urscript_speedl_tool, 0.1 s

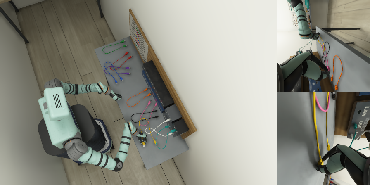R 71 1715 211, 10 70 -70, 99 0 14, 5, tips 12 28 105, 13 54 106, 6 36 62. L -119 1627 576, 61 71 37, -52 0 85, 0, tips 12 -33 104, 13 -47 105, 5 -36 62. Base. Camera 2576, 2 94 35, 100 -2 0

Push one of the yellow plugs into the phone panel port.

speedl(in_tool([0.000, 0.000, 0.000, 0.00, 0.00, 0.00]), a=5) # right
rq_move(255) # right
set_thumb([0.013, 0.065, -0.028]) # right
set_index([0.011, -0.046, -0.028]) # right
set_middle([0.000, 0.000, 0.000]) # right
speedl(in_tool([0.000, 0.000, 0.000, 0.00, 0.00, 0.00]), a=5) # left
rq_move(255) # left
set_thumb([0.000, 0.000, 0.000]) # left
set_index([0.000, 0.000, 0.000]) # left
set_middle([0.000, 0.000, 0.000]) # left
set_base([0.000, 0.000, 0.00])
